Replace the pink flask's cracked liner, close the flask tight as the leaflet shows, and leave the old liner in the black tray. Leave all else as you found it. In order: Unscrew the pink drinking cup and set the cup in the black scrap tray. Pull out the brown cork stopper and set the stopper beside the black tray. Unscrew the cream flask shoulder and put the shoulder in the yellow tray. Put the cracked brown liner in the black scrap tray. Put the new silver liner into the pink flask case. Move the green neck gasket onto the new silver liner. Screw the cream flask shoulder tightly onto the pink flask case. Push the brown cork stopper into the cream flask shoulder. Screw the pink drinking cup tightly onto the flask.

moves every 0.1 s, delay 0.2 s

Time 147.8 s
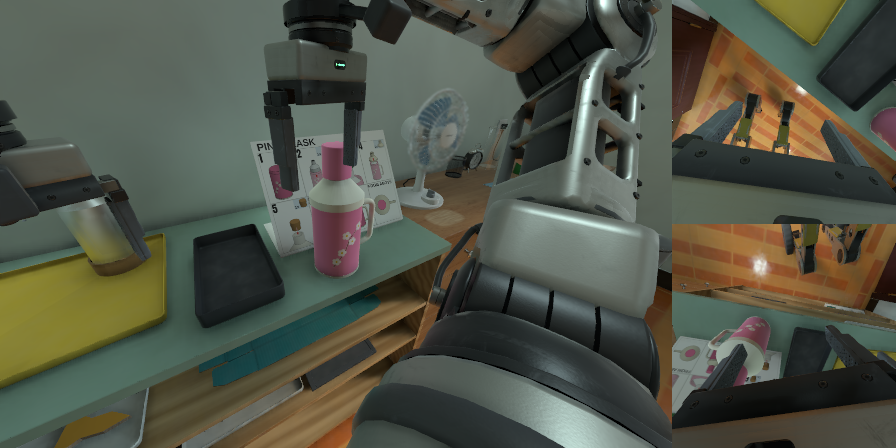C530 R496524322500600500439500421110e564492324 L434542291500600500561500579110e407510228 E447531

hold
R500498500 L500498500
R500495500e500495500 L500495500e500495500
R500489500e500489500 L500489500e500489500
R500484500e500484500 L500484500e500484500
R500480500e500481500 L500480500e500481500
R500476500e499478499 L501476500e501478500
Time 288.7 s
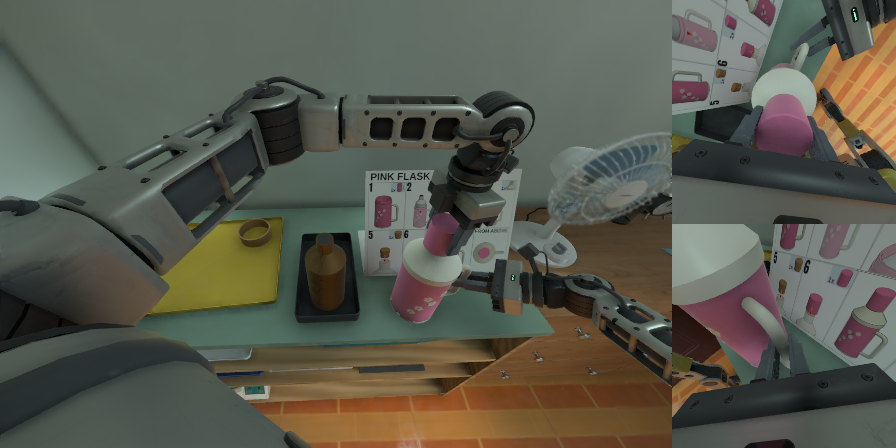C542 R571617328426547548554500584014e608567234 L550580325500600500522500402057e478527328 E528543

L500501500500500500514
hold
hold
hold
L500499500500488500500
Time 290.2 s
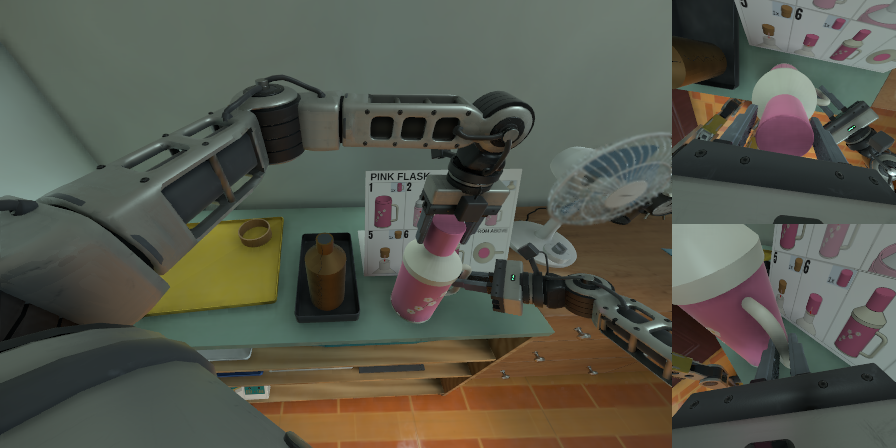C542 R571617328426547548555500584014e608567234 L550580325500600500600500498071e478526328 E528543

L501500500500451499500
L501500501500451500500
L500500501500450500500
L500501500500450500500
L500501500500450500500
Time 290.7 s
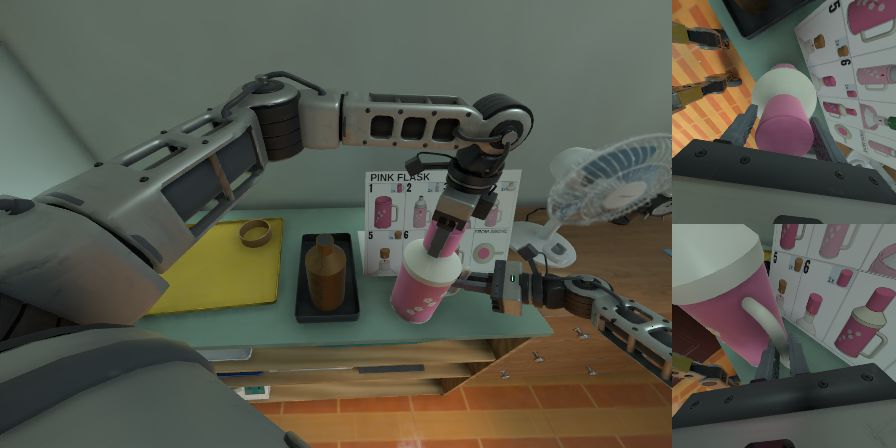C542 R571618328426547548555500584014e608567234 L550580325500600500552500585071e478525328 E528543

L500500500500450500500
L500500500500450500500
L500500500500450500500
L500499500500450500500
L500499500500450500500
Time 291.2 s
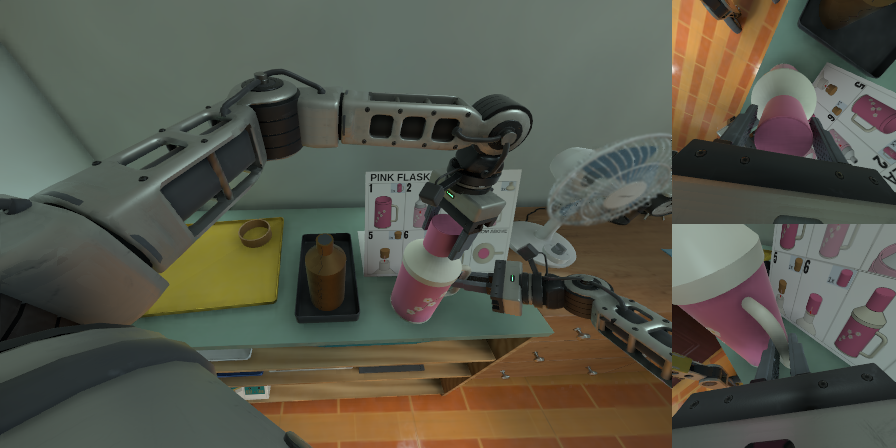C542 R571618328426547548555500584014e608567234 L550580324500600500469500595071e478525328 E528543

L500500500500451500500
L500501501500462500500
L500501501500482500500
hold
L500500500500500500500
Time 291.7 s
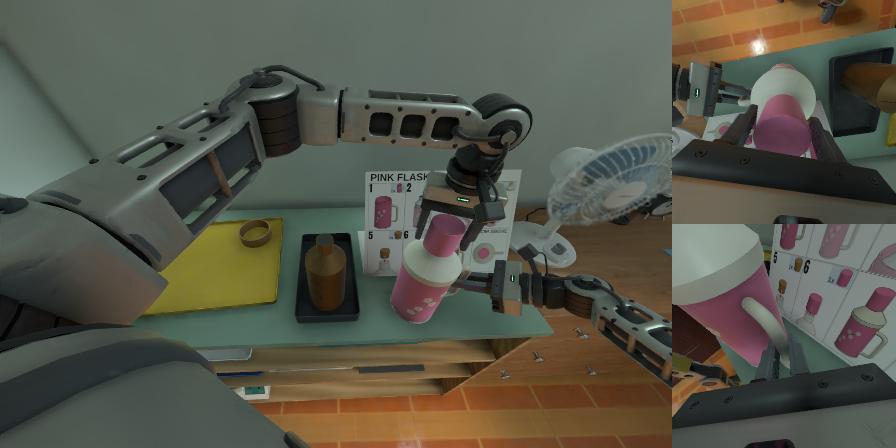C542 R571618328426547548555500584014e608567234 L550580325500600500406500534071e478524328 E528543

L500500500500500500460
L500500500500500500460
L500500500500500500460
L500500501500500500490
L499500501500504500490
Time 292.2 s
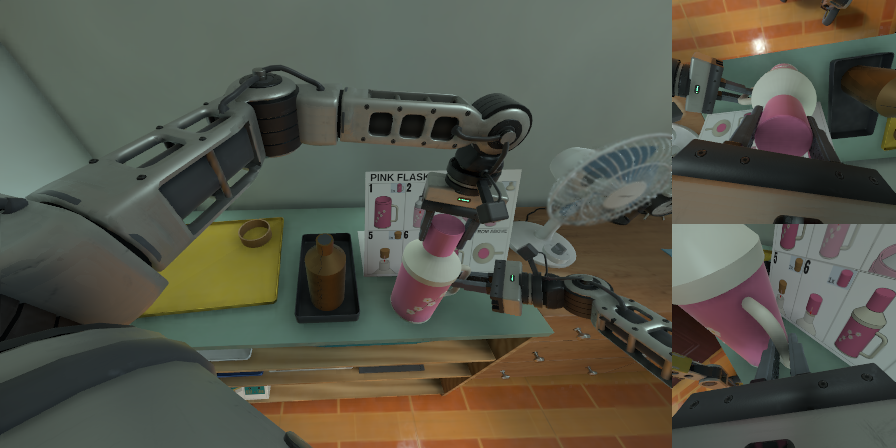C542 R571618328426547548554500584014e608567234 L550580324500600500405500533058e478524328 E528543

L499500501500522500490
L499501501500541500500
L499501501500550500500
L499501501500552500500
L500501501500552500500
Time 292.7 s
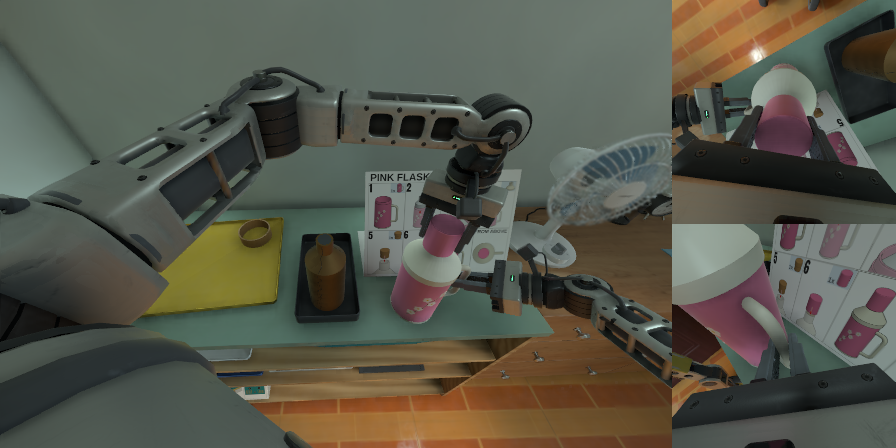C542 R571618328426547548554500584014e608567234 L550580324500600500421500561058e478524328 E528543

L500501501500551500500
L500501500500551500500
L500501500500551500500
L500501500500552500500
L500501500500552500500
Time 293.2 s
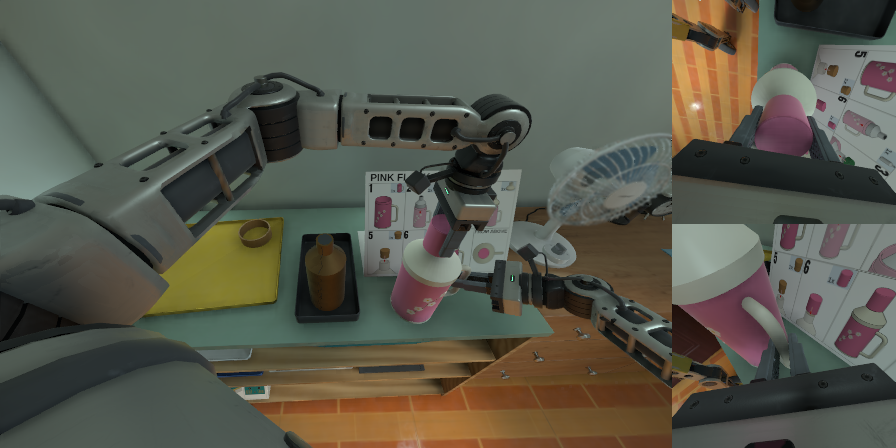C542 R571618328426547548554500584014e608567234 L550580325500600500516500599058e478526328 E528543

L500501500500551500500
L500501499500551500500
L500501500500551500500
L500501500500552500500
L500501500500552500500
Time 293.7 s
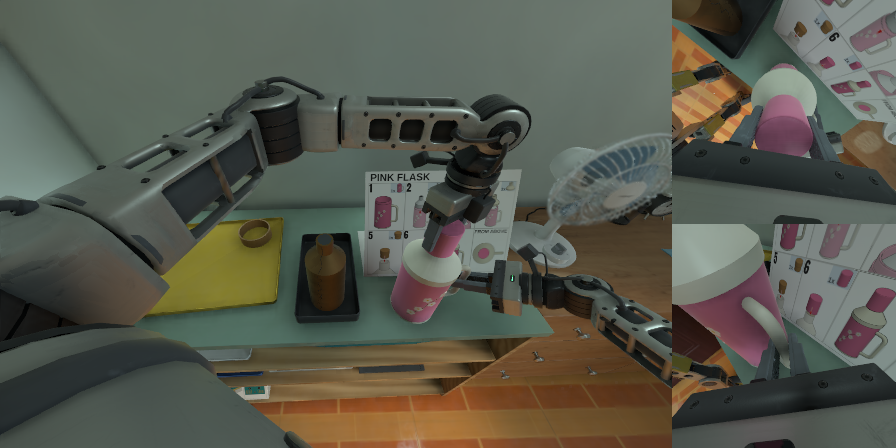C542 R571618328426547548554500584014e608567234 L550581325500600500591500542058e478527328 E528543

L499501499500551500500
L499501499500551500500
L499501499500552500500
L499501499500552500500
L499500499500548500500
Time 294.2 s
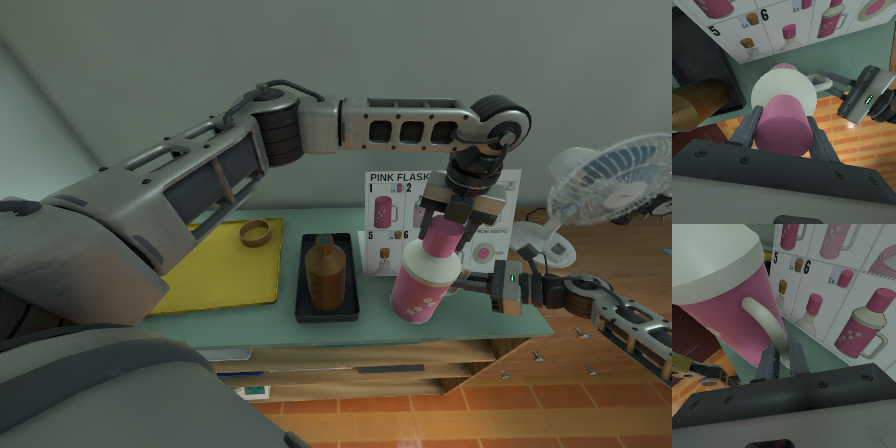C542 R570618328426547548554500584014e608567234 L550581325500600500585500448058e478528328 E528543

L499500500500530500500
L499500500500511500500
hold
hold
R501501500 L499500500500499500500
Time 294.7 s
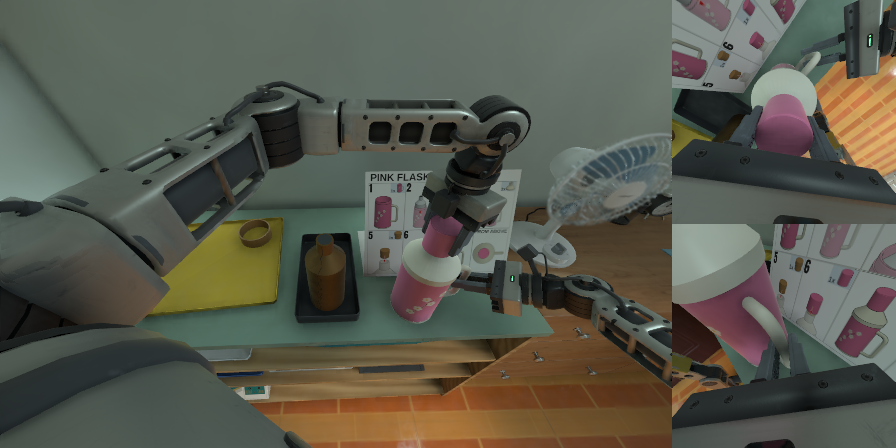C542 R570618328426547548555500584014e608567234 L550581325500600500546500411058e478528328 E528543

R501500500 L499500500500496500500
hold
R501500500500500499522 L500500500500497500522
hold
hold
hold
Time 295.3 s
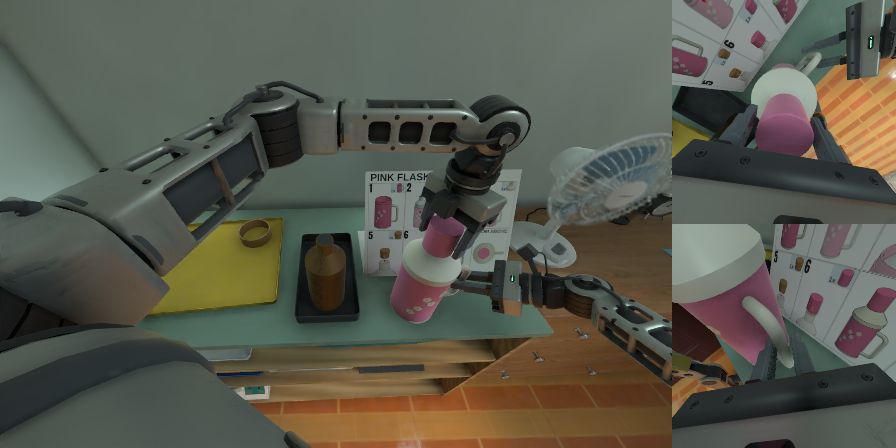C542 R571618328426548548554500584035e608567234 L550581325500600500549500413080e478528328 E528543

R502499499 L500497500
R511494493 L500485500
R520487486 L500471500
R527482480 L500460500e502476497
R531480478 L500455499
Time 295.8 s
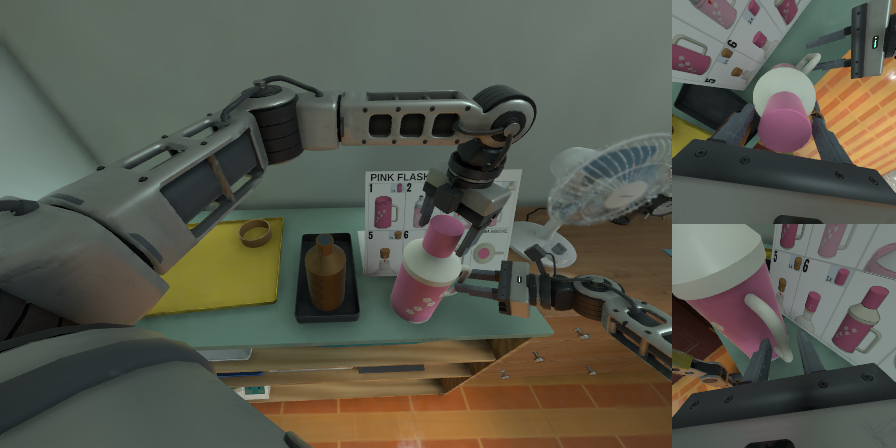C542 R574616326426548548554500584036e609566232 L550576325500600500550500413080e478527328 E528543

R530481480 L501459499
R524484484 L501468499
R514491491 L501482500
hold
hold
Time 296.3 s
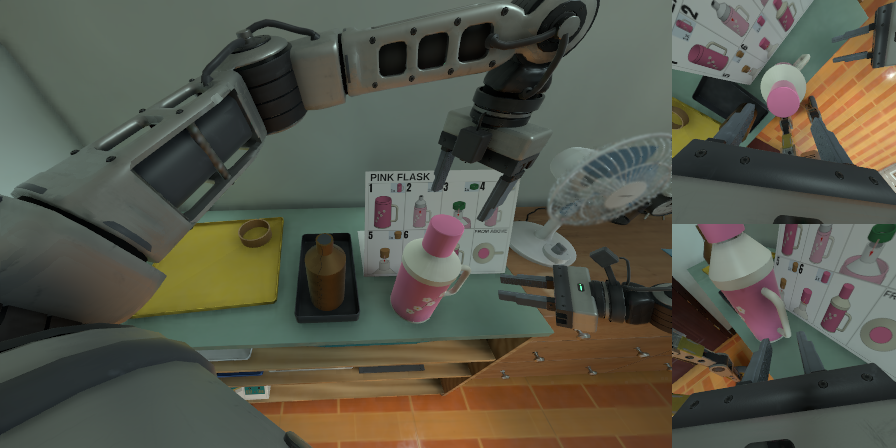C542 R589606316427548548554500584036e616560222 L550556324500600500550500413080e479515326 E528543

L500500500
hold
L500500500
hold
hold
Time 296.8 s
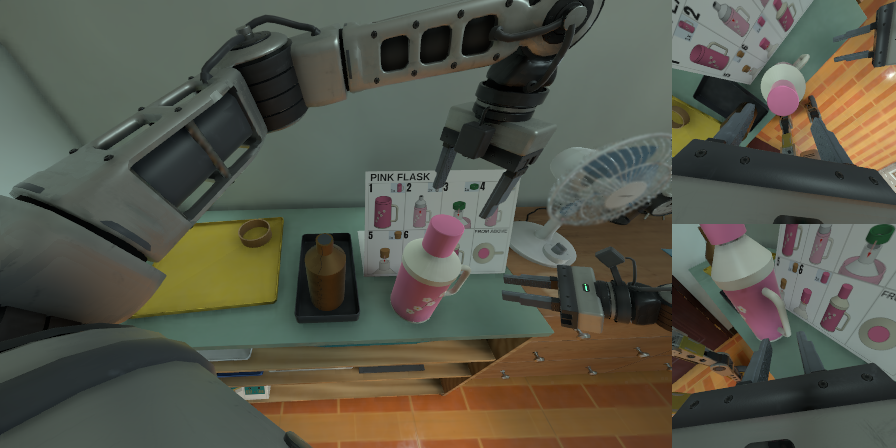C542 R589606315426548548554500584036e616559221 L550555324500600500550500413080e479514326 E528543

hold
hold
hold
hold
hold
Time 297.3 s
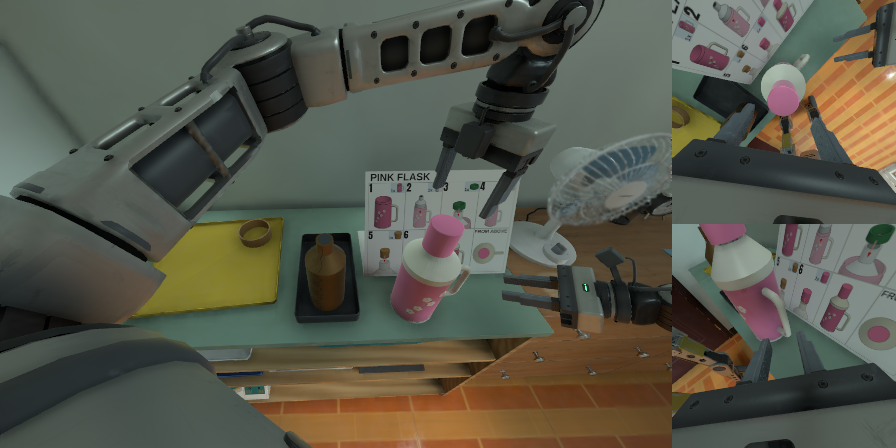C542 R589606315426548548554500584036e616559221 L550555324500600500550500413080e479514326 E528543

done
